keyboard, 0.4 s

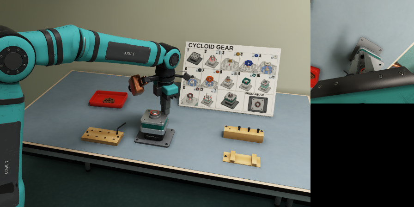R 35 638 1078, 0 100 1, 47 1 -88, 14. Camera 749, 0 49 87, 100 1 0

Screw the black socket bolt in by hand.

> r1 e1 x14
